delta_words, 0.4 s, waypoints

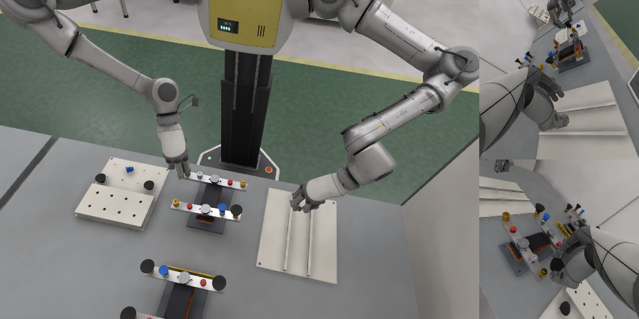R -136 713 496, 0 100 0, 26 0 -97, 25, tips 15 30 133, 26 71 135, 7 71 135, -11 46 60. L 240 726 388, 0 100 0, 98 0 18, 40, tips 14 -23 134, 26 -79 135, 7 -79 135, -11 -43 71. Base. Camera 860, 4 80 60, 100 -5 0

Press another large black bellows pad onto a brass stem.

R right 159 up 32 near 22 cw 12 close 15t500525491i498486496m499487495r500500500 L right 0t500500500i500500500m500500500r500500500 B500500500
